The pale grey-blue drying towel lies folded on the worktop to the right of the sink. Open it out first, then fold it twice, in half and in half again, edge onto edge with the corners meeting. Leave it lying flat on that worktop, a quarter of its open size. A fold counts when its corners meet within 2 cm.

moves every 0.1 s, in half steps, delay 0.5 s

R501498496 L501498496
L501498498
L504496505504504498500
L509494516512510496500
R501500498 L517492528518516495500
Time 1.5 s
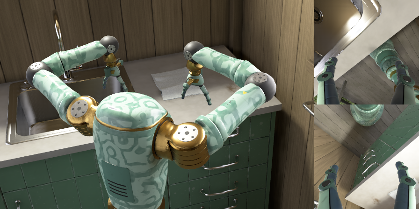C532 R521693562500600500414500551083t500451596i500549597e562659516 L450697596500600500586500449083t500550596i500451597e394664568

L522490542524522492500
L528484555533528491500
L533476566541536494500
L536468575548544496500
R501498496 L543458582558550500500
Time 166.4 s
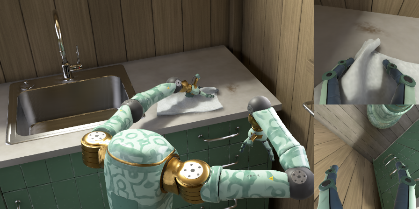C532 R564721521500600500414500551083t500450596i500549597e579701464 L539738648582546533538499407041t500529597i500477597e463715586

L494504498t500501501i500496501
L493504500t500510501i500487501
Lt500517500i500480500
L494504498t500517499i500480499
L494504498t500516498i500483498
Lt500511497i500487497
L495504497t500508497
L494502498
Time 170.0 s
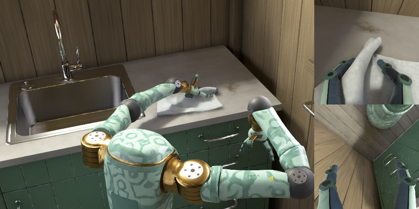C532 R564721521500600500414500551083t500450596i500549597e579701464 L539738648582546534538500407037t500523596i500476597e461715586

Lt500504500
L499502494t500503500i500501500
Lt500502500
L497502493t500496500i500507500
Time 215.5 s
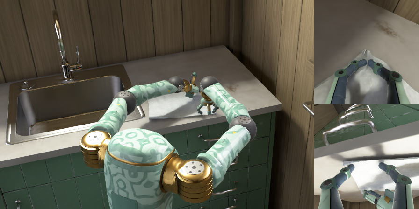C532 R534736610499591541400500496036t500476597i500523597e554705532 L535737650569553549565485425000t500507595i500496595e457707588

hold
hold
hold
hold
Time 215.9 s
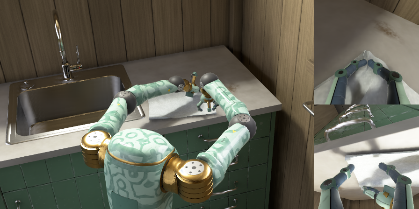C532 R534732610499591541400500496036t500476597i500523597e554704533 L536737650569553549565485425000t500507595i500496595e457707588

hold
L500498493
hold
hold
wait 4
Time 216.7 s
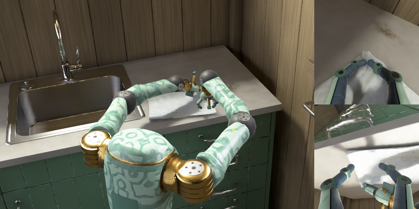C532 R534730610499591541400500496036t500476597i500523597e554702533 L536736650569553549565485425000t500507595i500496595e458707588

hold
R513478460497500501500 Lt500493497i500511494
R524460425493502500500 Lt500499499i500503498
R531456408490504500500e553476447 Lt500508501i500492501
R530464406490504500500 L497496493t500511502i500487502
R530476406490506500500 L497484493t500511502i500486502
R531486405488510499500 L497470493t500506501i500491501
R532490403487514501500 L499464494t500502500i500496500
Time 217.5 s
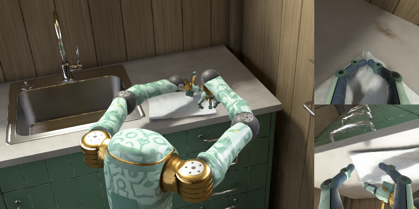C532 R536727605499592539400500496036t500476597i500523597e556702531 L536736650569553549565485425000t500507595i500496595e458707587

R531494400489514502500 L498466492499498502500i500499500
R531496400489512502500 L495470479496490509500
R530496402489512502500 L490476469496480517500
R532494403489512502500e523498424 L488478465495474521500e503472495
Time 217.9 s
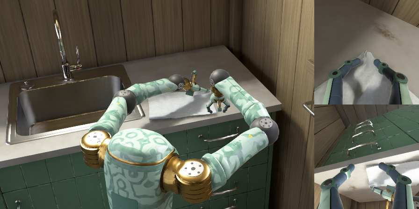C532 R542721585500595532400500501036t500476597i500523597e567698518 L536734650569553549565485425021t500517597i500485597e457706588

R532494403489512502500 L487478462494472523500e513456487
R532494403487514501500 L487480462495472521500
R530494402488514499500 L488480465497474519500
R529494404490512500500 L491488477497484512500
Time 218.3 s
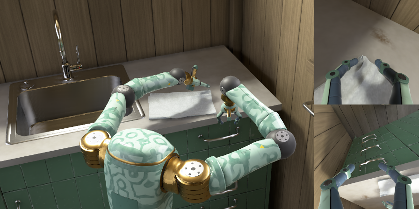C532 R549720564502597524401499511036t500476597i500523597e576698502 L535728647564557552569487429024t500518597i500482597e457701587

R527496410489512502500
R517496444
L496500499500500500500
hold
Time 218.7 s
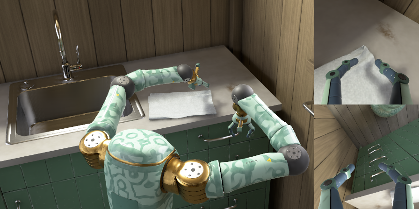C532 R557719540503599515402500522036t500476597i500523597e580699480 L532723640540568561585498447025t500518597i500482597e458689584

hold
hold
hold
L496498499
